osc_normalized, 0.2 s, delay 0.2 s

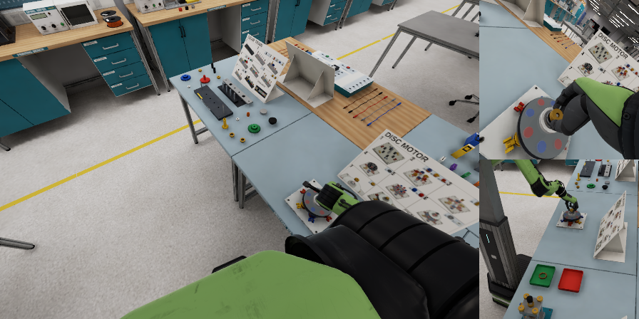R 262 -468 106, 0 0 -100, 33 -94 0, 19, tips 15 28 124, 24 62 125, 6 62 125, -10 42 56. Base. Head -22 56. Camera 116 -28 840, 52 -21 -83, -38 -93 0

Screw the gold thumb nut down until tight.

[-0.002, 0.000, -0.005, -0.019, 0.004, -0.231, 0.91, 0.000, 0.000, 0.000, 0.000, 0.000, 0.000, 0.000, 0.000, 0.000, 0.000, 0.000, 0.000, 0.000, 0.000, 0.000, 0.000, 0.000]
